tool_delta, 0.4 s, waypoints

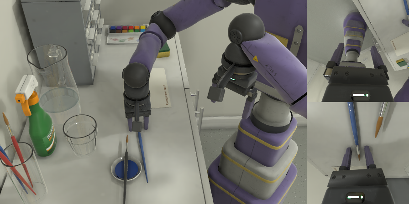R -42 647 631, 0 100 0, -99 0 -16, 32. L 168 461 514, 0 100 0, -74 0 67, 68. Camera 660, 0 66 75, 100 0 0

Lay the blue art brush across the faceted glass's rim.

R500500501500500500468 L500500500500500500500
